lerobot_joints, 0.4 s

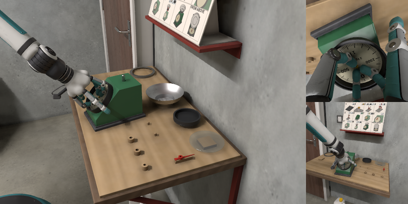R joints 36 2 135 75 22 -112, 520 -214 107, 67 -2 -74, 73 18 66, 12, tips 0 -14 133, 100 -32 140, 9 11 133, -10 11 132, -95 -31 142. Torso joints 585. Base. Camera 205 -1087 604, 46 73 -50, 84 -54 -1
{"j1.pos": 35.5, "j2.pos": 2.4, "j3.pos": 134.5, "j4.pos": 75.3, "j5.pos": 22.5, "j6.pos": -111.9, "grip.pos": 8, "thumb_x.pos": 0.0, "thumb_y.pos": -13.5, "thumb_z.pos": 132.8, "index_x.pos": 99.6, "index_y.pos": -32.5, "index_z.pos": 140.2, "middle_x.pos": 8.9, "middle_y.pos": 10.8, "middle_z.pos": 132.8, "ring_x.pos": -9.7, "ring_y.pos": 11.1, "ring_z.pos": 132.2, "little_x.pos": -94.9, "little_y.pos": -30.7, "little_z.pos": 141.9, "t1.pos": 584.6, "forward.pos": 0.0, "left.pos": 0.0, "turn_left.pos": 0.0}

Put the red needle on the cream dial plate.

{"j1.pos": 36.1, "j2.pos": -2.2, "j3.pos": 134.9, "j4.pos": 61.1, "j5.pos": 24.2, "j6.pos": -90.0, "grip.pos": 17, "thumb_x.pos": 0.0, "thumb_y.pos": -21.0, "thumb_z.pos": 132.8, "index_x.pos": 111.0, "index_y.pos": -36.3, "index_z.pos": 131.1, "middle_x.pos": 13.1, "middle_y.pos": 18.1, "middle_z.pos": 132.4, "ring_x.pos": -13.5, "ring_y.pos": 18.3, "ring_z.pos": 132.3, "little_x.pos": -111.9, "little_y.pos": -36.1, "little_z.pos": 130.0, "t1.pos": 584.6, "forward.pos": 0.0, "left.pos": 0.0, "turn_left.pos": 0.0}
